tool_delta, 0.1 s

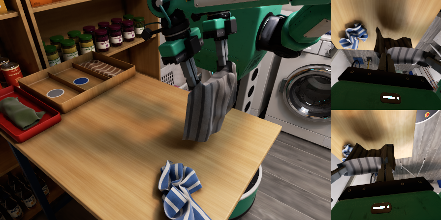R 170 307 679, 16 94 -31, 67 13 73, 3. L 70 309 565, 33 94 -11, 64 -14 76, 3. Base. Camera 551, 0 58 81, 100 1 0

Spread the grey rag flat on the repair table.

R496507528500501500501 L497499530500502500501 B500500500
